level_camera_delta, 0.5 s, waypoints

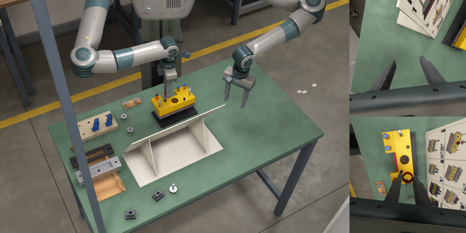R -6 1324 1253, -1 100 0, 24 0 -97, 30. L 289 1319 1195, 0 100 0, -85 0 53, 68. Base. Camera 1506, 1 77 64, 100 -2 0

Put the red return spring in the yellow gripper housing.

R534553527500500499471 L499500500 B500500500
